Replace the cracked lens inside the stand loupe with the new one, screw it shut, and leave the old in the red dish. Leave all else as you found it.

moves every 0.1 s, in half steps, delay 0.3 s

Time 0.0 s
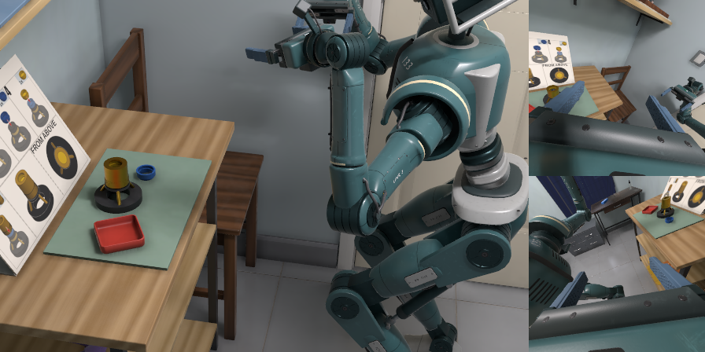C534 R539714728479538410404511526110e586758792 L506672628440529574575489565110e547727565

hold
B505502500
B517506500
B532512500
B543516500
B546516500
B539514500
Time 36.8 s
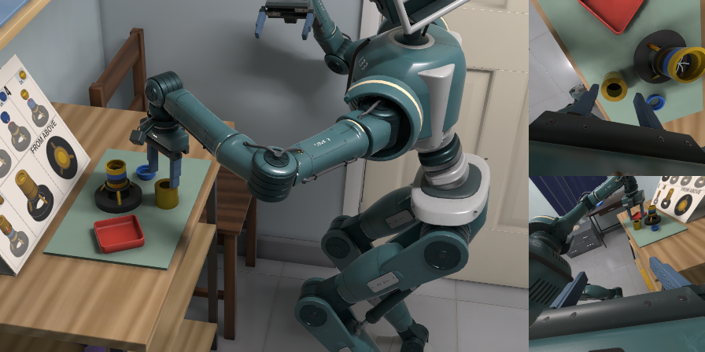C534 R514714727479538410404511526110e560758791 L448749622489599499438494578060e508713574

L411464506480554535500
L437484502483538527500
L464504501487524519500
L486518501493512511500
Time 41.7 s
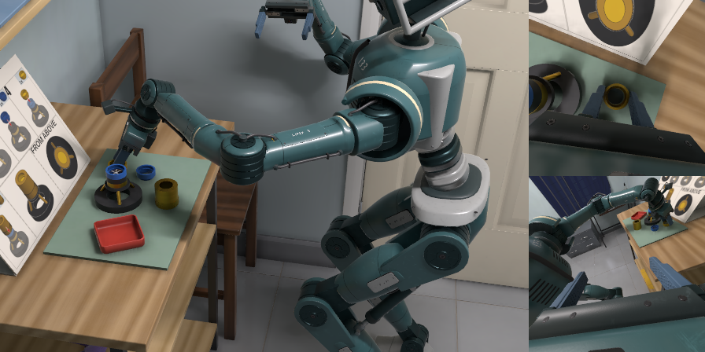C534 R514714727479538410404511526110e560758791 L419766650451587500501500600042e494718593

L500502500
L500504500
hold
hold
L500506500500500500516
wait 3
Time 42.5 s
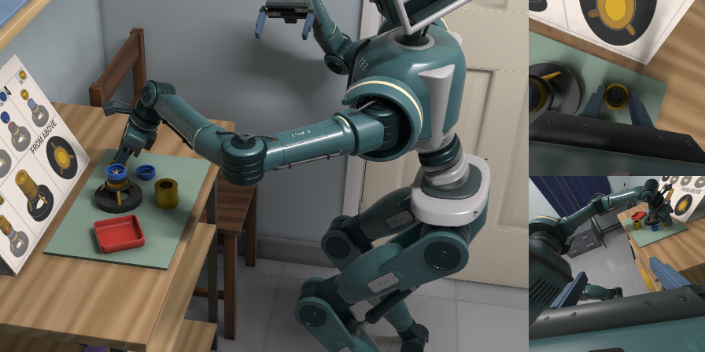C534 R514714727479538410404511526110e560758791 L420766650451587500501500600046e495719593

L500488500
L500474500
L500450500
L502428499
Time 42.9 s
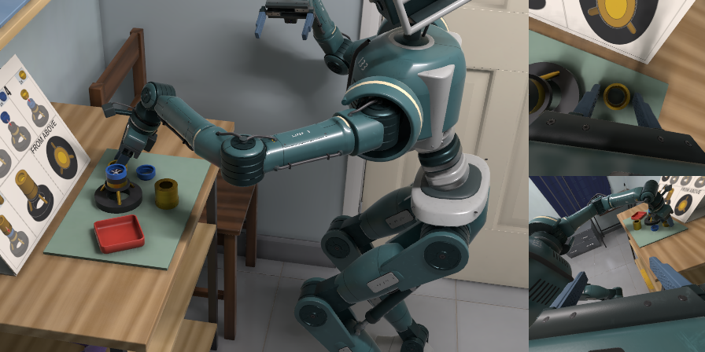C534 R514714727479538410404511526110e560758791 L419766650451587500501500600058e495719593

L504412486502498499505
L508414462500496497500
L511428431499494498500
L515450408500496500497
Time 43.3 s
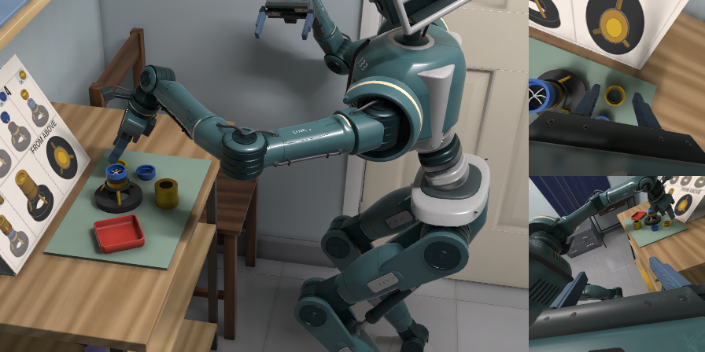C534 R514714727479538410404511526110e560758791 L420752649451587501501500600061e495713593

L516470404500496500500
L514484416
L509498441
L505512468
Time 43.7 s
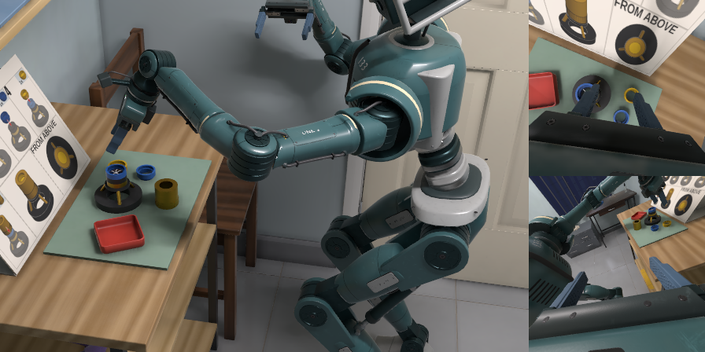C534 R514714727479538410404511526110e560758791 L423740632452587499497500600060e501710583

L503522487e508498491
L500522497500498500500e505502493
L499514498e502504496
L500508500
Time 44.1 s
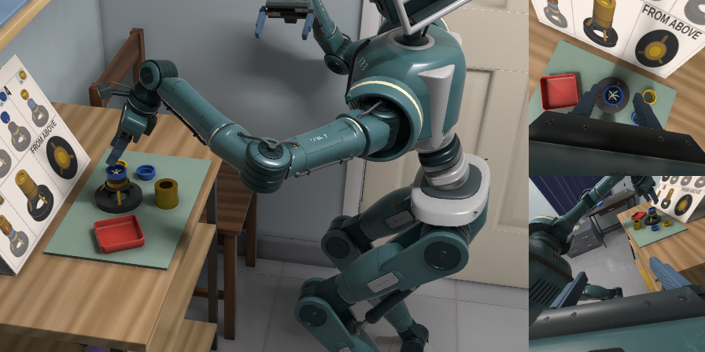C534 R514714727479538410404511526110e560758791 L424741623452588498497500600060e506711577

hold
hold
L500500500
hold
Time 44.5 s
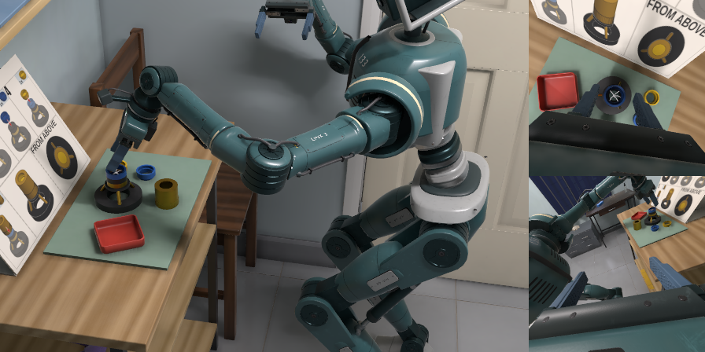C534 R514714727479538410404511526110e561758791 L424743623452588498496500600060e506712577

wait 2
L500510500
L500518500500500500494
L500524500
L500524500
L500522500
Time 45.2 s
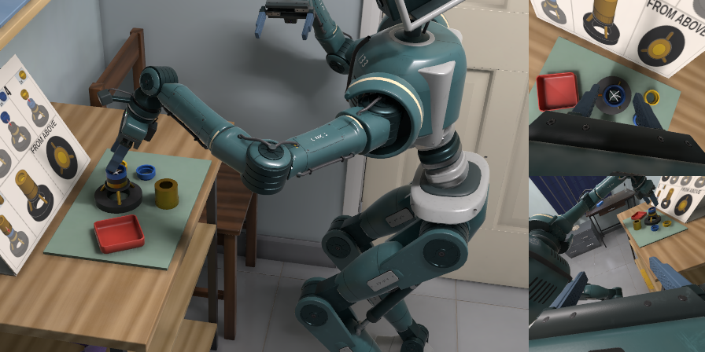C534 R514714727479538410404511526110e561758791 L424745623452588498496500600060e506712577

L499518498
L499510498
hold
hold
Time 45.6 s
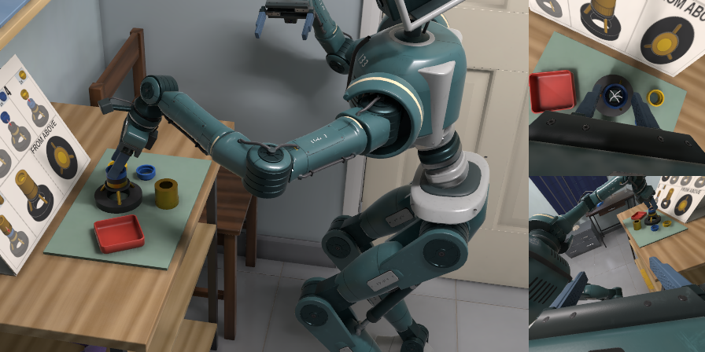C534 R514714727479538410404511526110e561758791 L424749623452588498496500600054e506714576

hold
L502500499500500500460
L502500499500500500460
L500500500500500500460
L500500500500500500460
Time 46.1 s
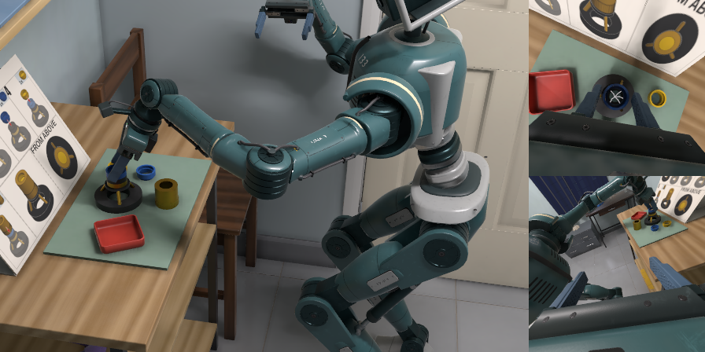C534 R514714727479538410404511526110e561758791 L424750623452588498496500600051e506714576

L500498500500500500490
L500490500500500500490
L500480500500500500490
L500472497500498500500
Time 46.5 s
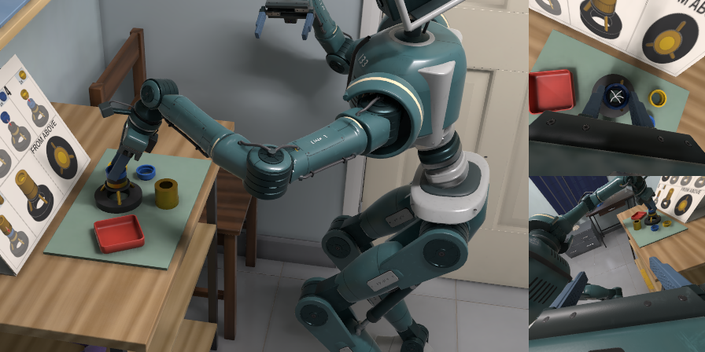C534 R514714727479538410404511526110e561758791 L424750623452588498496500600042e507714576

L501470494
L501482494499498498500
L500494497
hold
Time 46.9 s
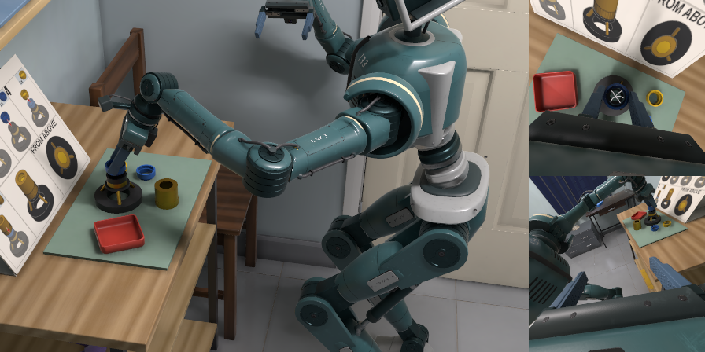C534 R514714727479538410404511526110e561758791 L424745622452587498495500600042e506712576

hold
L504490483502496499500
L507482461502490499500
L512488423501486502500
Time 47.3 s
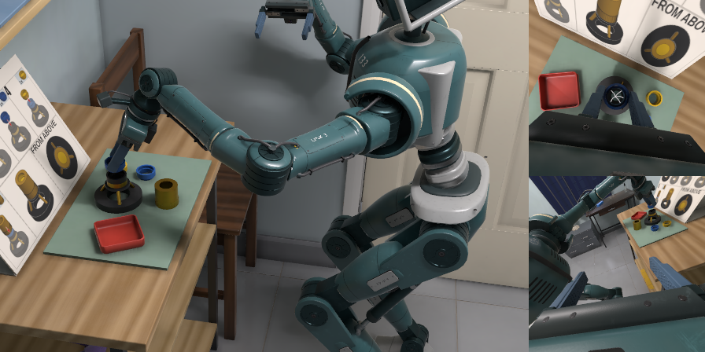C534 R514714727479538410404511526110e561758791 L424744622452588497495501600042e506712577

L514504395500484500500
L517524385500482500500
L514540395500480500500
L510556424500482500500
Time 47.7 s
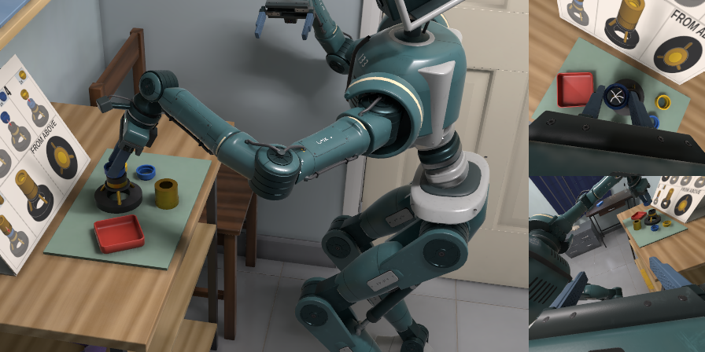C534 R514714727479538410404511526110e561758791 L426742606453588493485500599042e512712570

L506564454500486500500
L503552479
L501532494
L501516502
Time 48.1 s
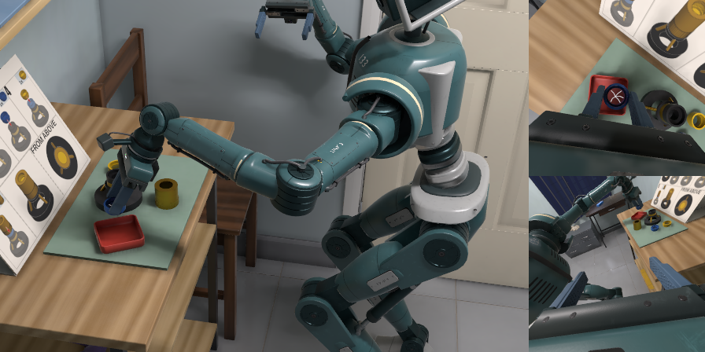C534 R514714727479538410404511526110e561758791 L429753589454588487473500596042e520715564

hold
hold
hold
hold
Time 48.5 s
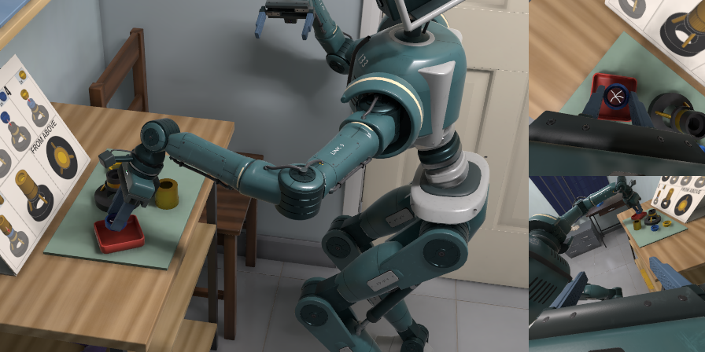C534 R514714727479538410404511526110e561758791 L429758589454588487472500596042e521716564

L500510497
L502520496
L502528496
L502528499
L500522500
L500516500
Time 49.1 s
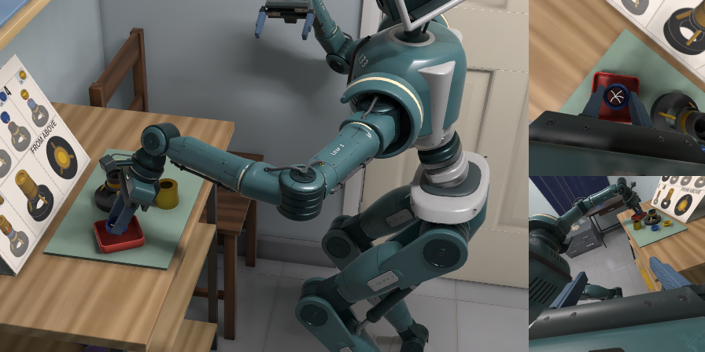C534 R514714727479538410404511526110e561758791 L429761588454588487472500596042e522716563

hold
L500504500
hold
hold
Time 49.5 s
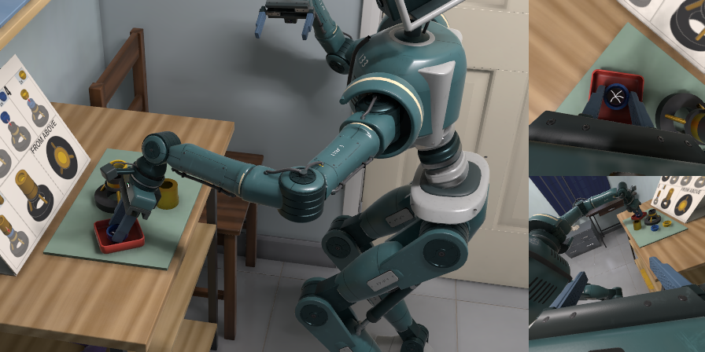C534 R514714727479538410404511526110e561758791 L429764588454588486472500596042e522717563

L500504500500498500514
L500504500500498500512
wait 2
L500492500
L500476500
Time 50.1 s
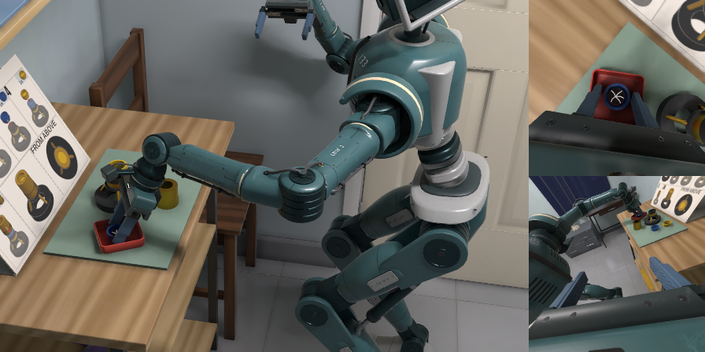C534 R514714727479538410404511526110e561758791 L429765588454588486471500596054e522717563

L501458504500500500506
L501440514
Re500500500 L505438535e483484511
L508446563e474482519
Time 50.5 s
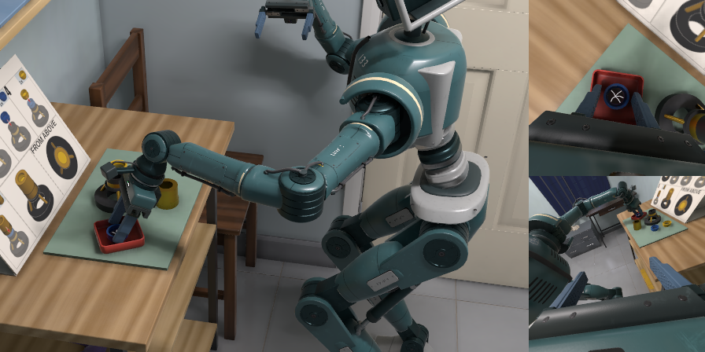C534 R514714727479538410404511526110e561758791 L430762588454588486471500596055e522716563

L510464588
L510482600499498498500
L511494608
L512498609
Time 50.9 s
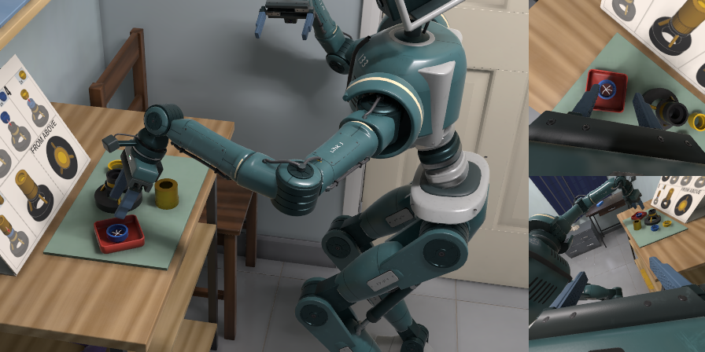C534 R514714727479538410404511526110e561758791 L431750598454588486471500596060e517713567

L512500609502498499500
L511502608
L511512602
L509524593e459502557
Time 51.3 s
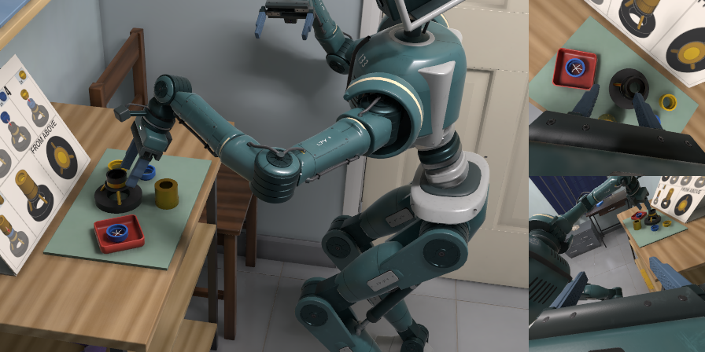C534 R514714727479538410404511526110e561758791 L433748622455588486470500595060e506713577

L508534569e470502545
L503538539
L501534514
L501526504502500499500
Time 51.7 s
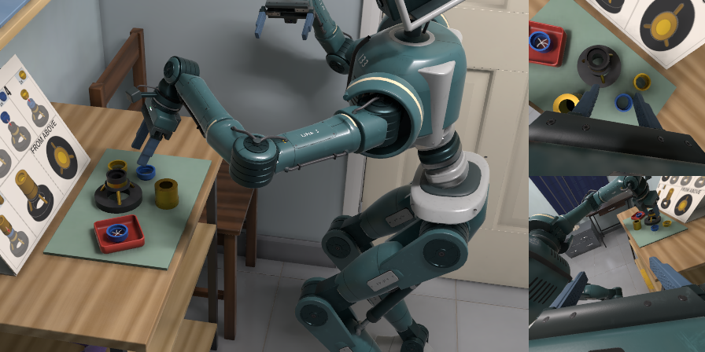C534 R514714727479538410404511526110e561758791 L435752643455588486470500595060e497714588

L500516500
hold
hold
hold
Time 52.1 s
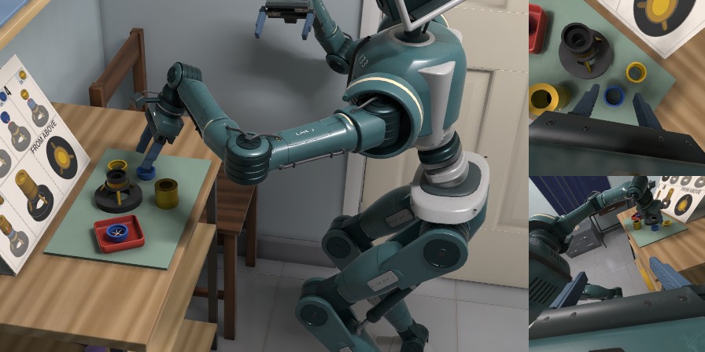C534 R514714727479538410404511526110e561758791 L436758646456589486469500595060e497716589

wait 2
L501510502
L503518500500500500494
L503524500
L501524502
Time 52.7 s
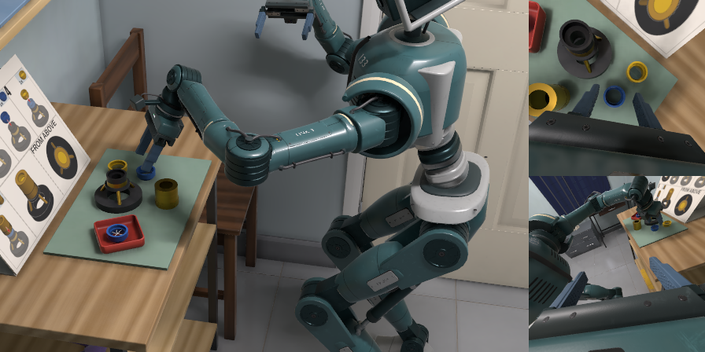C534 R514714727479538410404511526110e561758791 L436759646456589486469500595060e497716589

L500522500
L500518500
L500510500
hold
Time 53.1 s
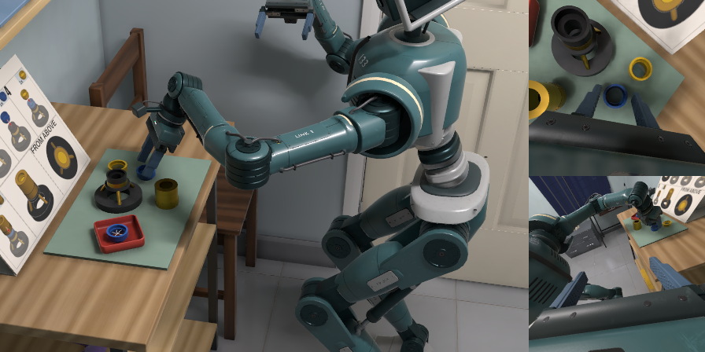C534 R514714727479538410404511526110e561758791 L436764646456589486469500595054e497718589

hold
L500500500500500500460
L500500500500500500460
L500500500500500500460
L500500500500500500460
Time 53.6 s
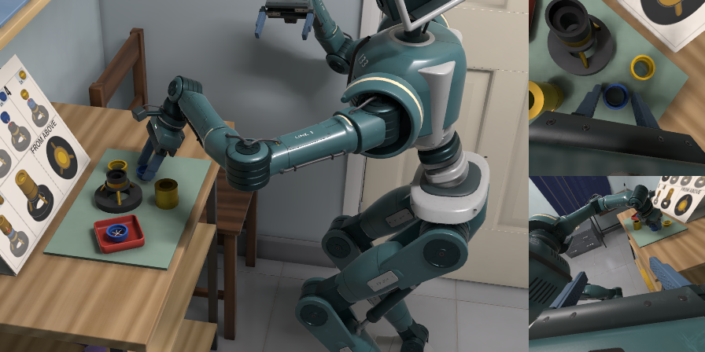C534 R514714727479538410404511526110e561758791 L436766646456589486469500595054e497719589

L500498500500500500490
L500484500500500500490
L500468500500502500490
L500454500500506500500
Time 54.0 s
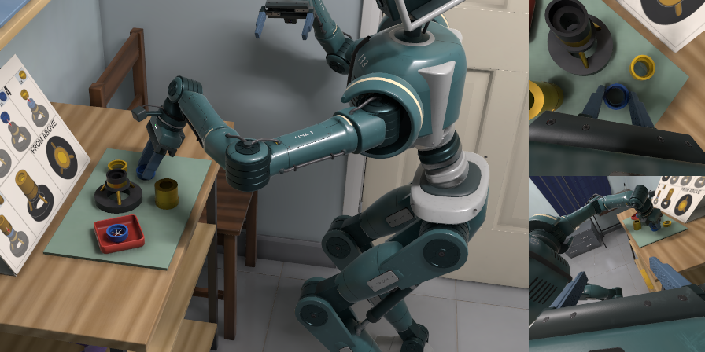C534 R514714727479538410404511526110e561758791 L436766646456589486469500595042e497718589

L500452497500506500500
L499468498500504500500
hold
L500500500
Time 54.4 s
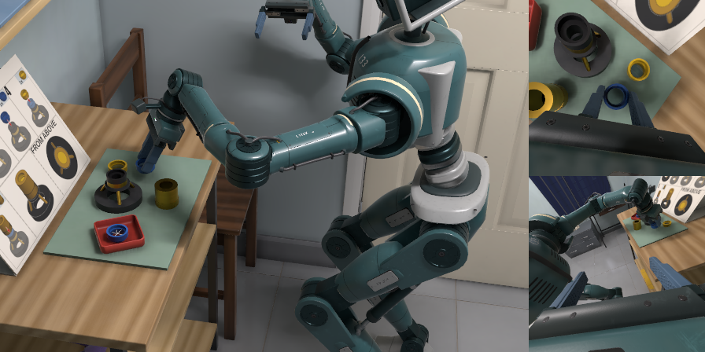C534 R514714727479538410404511526110e561758791 L436758646455589487472500596042e497716588

hold
hold
hold
L498484494500504500500
L493466485499508498500
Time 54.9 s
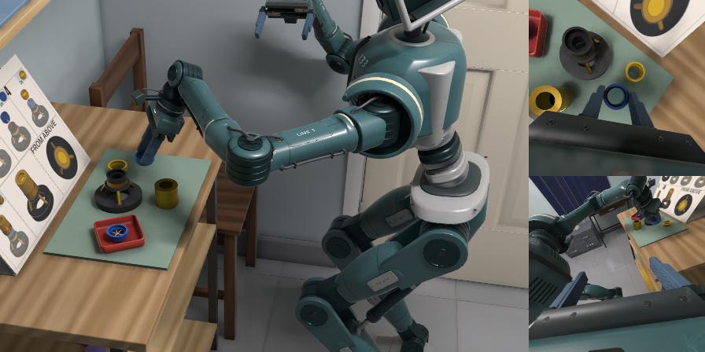C534 R514714727479538410404511526110e561758791 L436756646455589488473500596042e497715588

L481450464500514500500
L469448443500520500500
L461456424500520500500
L458472421500518500500
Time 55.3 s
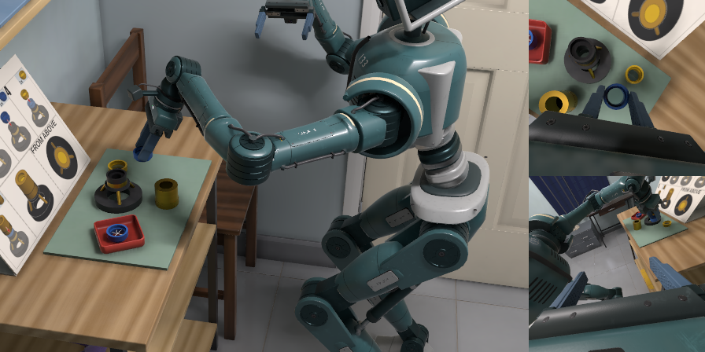C534 R514714727479538410404511526110e561758791 L434749642455589490479500598042e499713586

L464488434500514500500
L472500450501512502500
L486512473
L495518491500504500500e508500491
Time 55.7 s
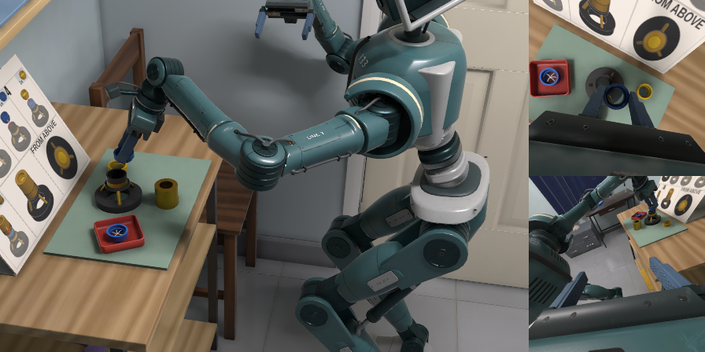C534 R514714727479538410404511526110e561758791 L426743626454589496492500600042e504712579

L500520500
L500518500
L500512500
hold
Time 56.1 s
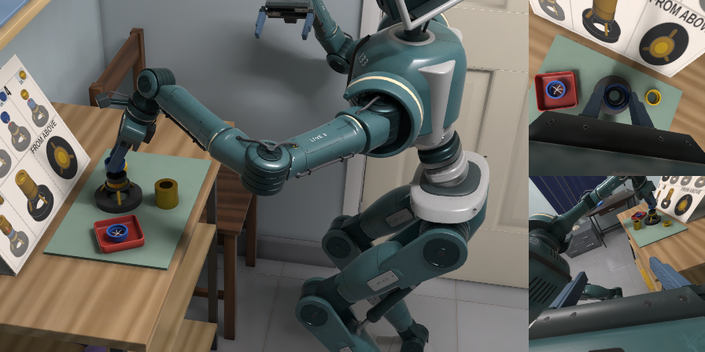C534 R514714727479538410404511526110e562757791 L424746623454589499496500600042e506712577

hold
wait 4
L500504500
L501506502
hold
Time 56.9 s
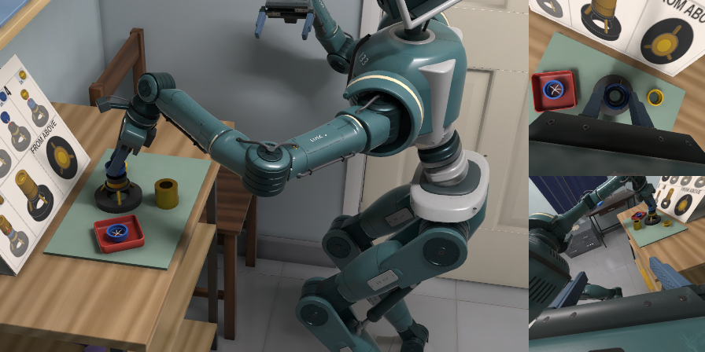C534 R514714727479538410404511526110e562757791 L424747623454589498496500600042e506713577

hold
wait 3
L499504498
L499508498
L500510500
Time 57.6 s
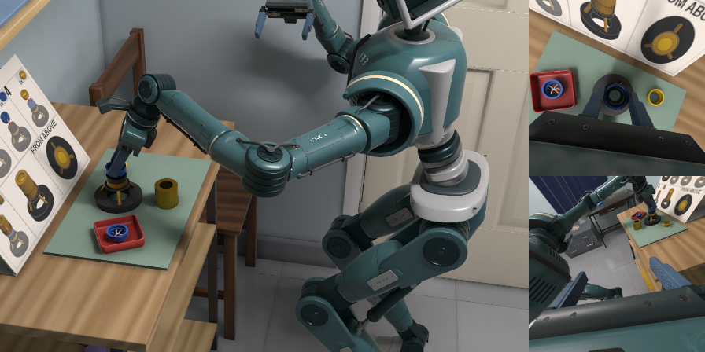C534 R514714727479538410404511526110e562757791 L424748623454589498496500600042e506713577

L501506502
L500504500
hold
hold
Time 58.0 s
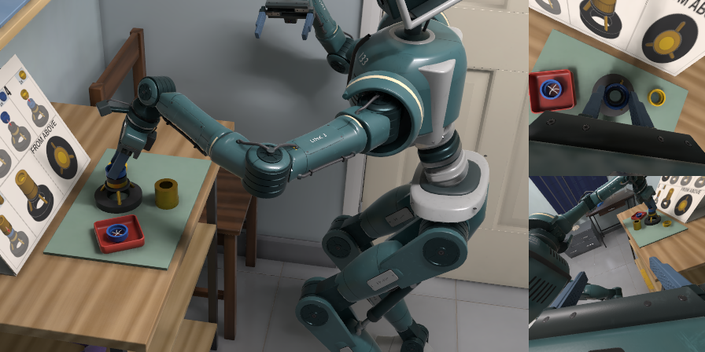C534 R514714727479538410404511526110e562757791 L424750623454589498496500600042e506714577

hold
L500502500
L500504500500500500516
hold
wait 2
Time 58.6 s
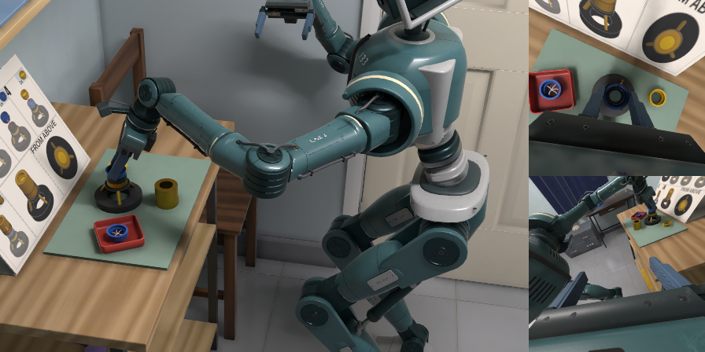C534 R514714727479538410404511526110e562757791 L424750623454589498496500600042e506714577

L500498500
L500486500
L501472502
L500468510498498501500
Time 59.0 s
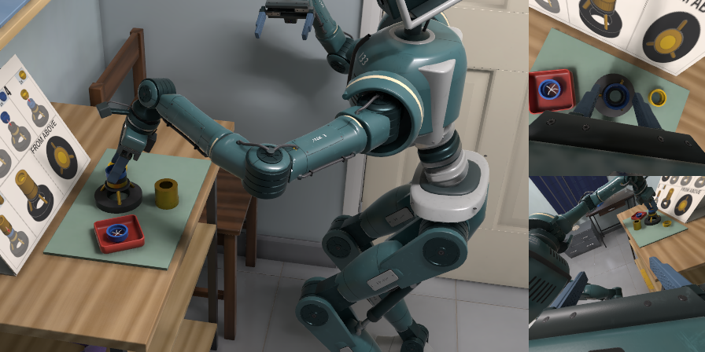C534 R514714727479538410404511526110e562757791 L424750623454589498496500600058e506714577

L496474524498496501505
L490482554
L486490581500496500497
L485504595500494503500
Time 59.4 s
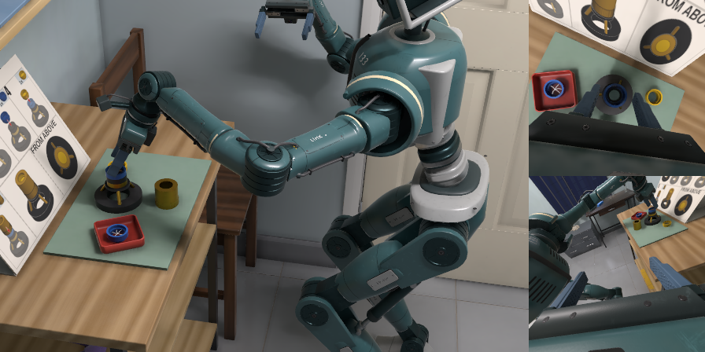C534 R514714727479538410404511526110e562757791 L424745624453588498495500600060e504712579

L484518591500492503500
L488540570500492503500
L491556546501494502500
L495556522501496502500
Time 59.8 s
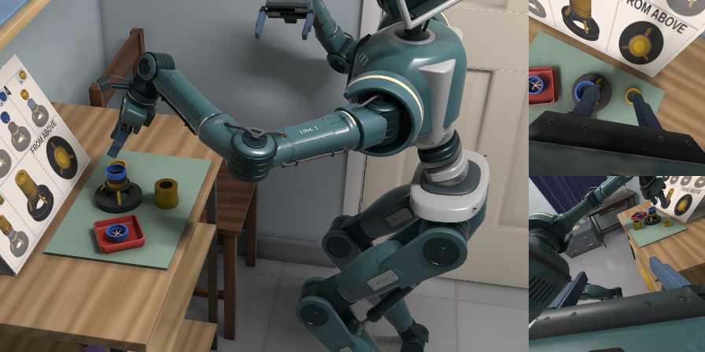C534 R514714727479538410404511526110e562757791 L421744642453588496492500600060e495712592

L499544508
L501530502
L499520498
L499510498
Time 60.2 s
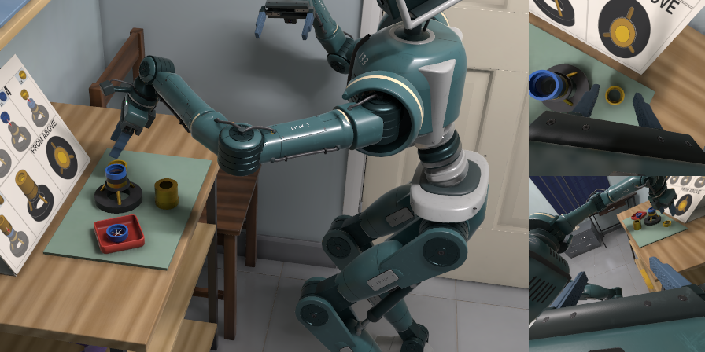C534 R514714727479538410404511526110e562757791 L419755650452587494487500599060e493716596

hold
L500500500
L500500500
hold
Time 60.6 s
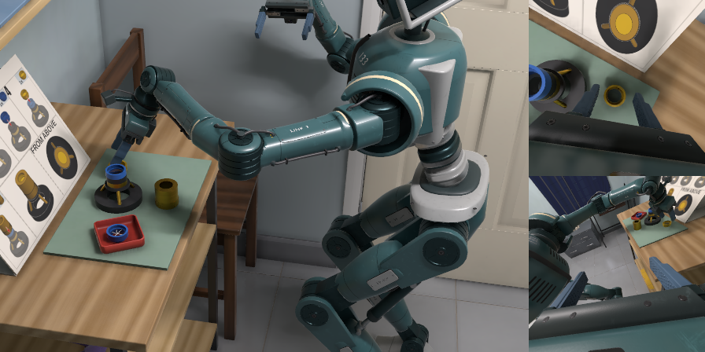C534 R514714727479538410404511526110e562757791 L419759650452587494487500599060e493717596

hold
Re491504502 L500508500e498514501
L500520500500500500494e500518500
L500526500
L500522500
L500522500
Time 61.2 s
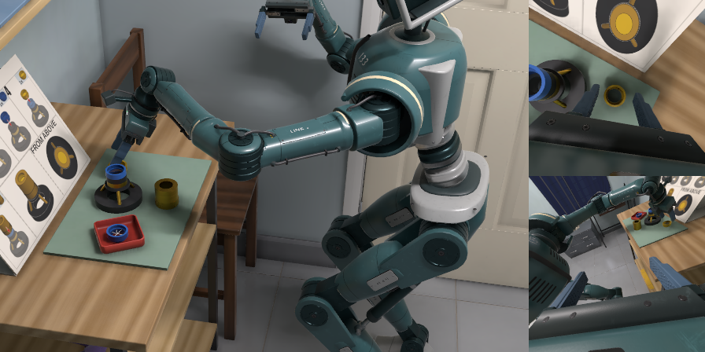C534 R514715727479538410404511526110e561758791 L420760650452587494487500599060e493720596

L500520500
L500510500
hold
hold
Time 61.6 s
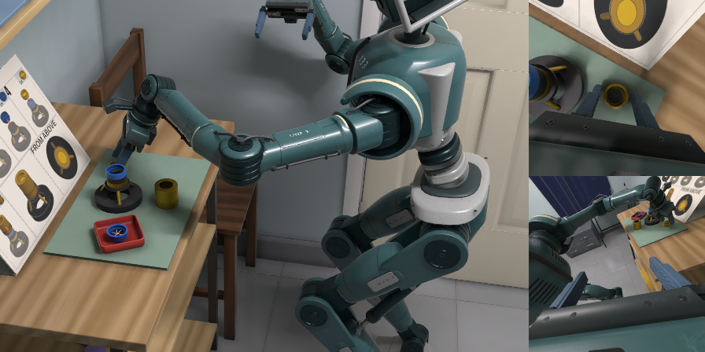C534 R514714727479538410404511526110e561758791 L419765650452587494488500599054e493721596

L500500500500500500460
L500500500500500500460
L500500500500500500460
L500500500500500500490
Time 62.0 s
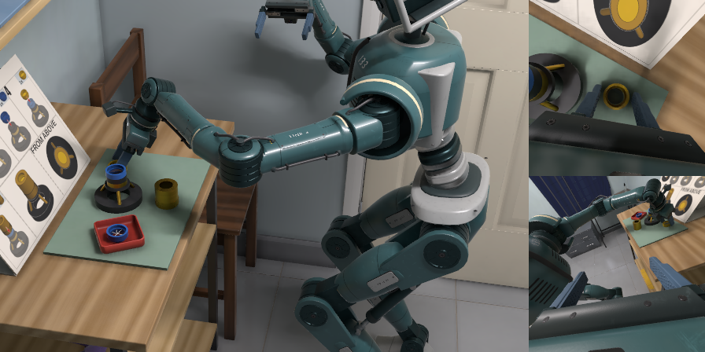C534 R514714727479538410404511526110e561758791 L419766650452587494487500599050e493721596

L500492500500500500490
L500478500500500500490
L500460500
L500450500500502500500
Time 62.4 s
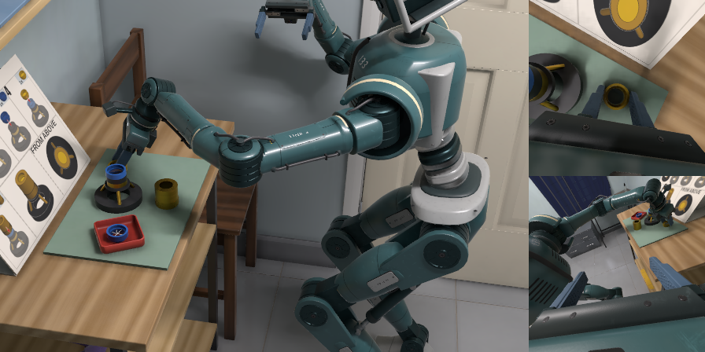C534 R514714727479538410404511526110e561758791 L419766650452587494487500599043e493721596

L500458500
L500480500
hold
L500500500
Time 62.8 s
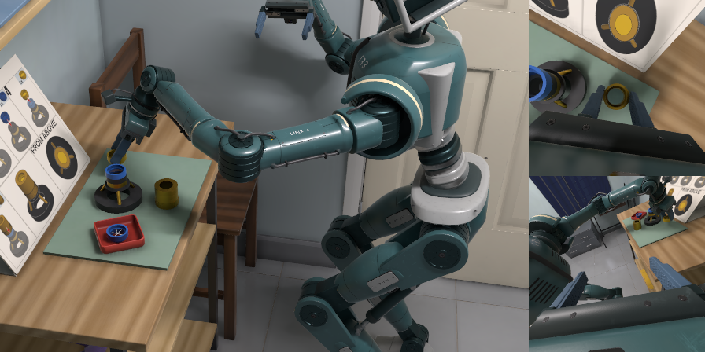C534 R514714727479538410404511526110e561758791 L419756650452587494488500599043e493718596

hold
L502490499
L502472493500502500500
L505452475500504500500
L509436451500506500500
